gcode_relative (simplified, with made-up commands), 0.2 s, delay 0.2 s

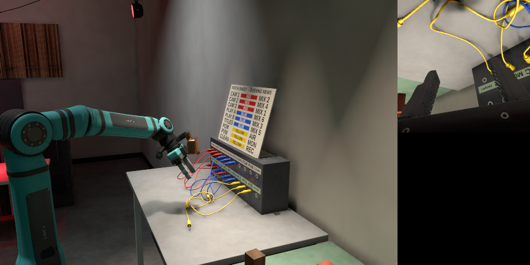R 549 322 167, 52 -18 -83, 34 94 1, 68. Camera 386 -944 604, 15 97 -20, 99 -16 -1

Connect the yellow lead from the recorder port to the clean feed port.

G91 G1 X-1.8 Y12.4 Z-19.1 A-0.5 B-0.5 C-15.7 S60.9
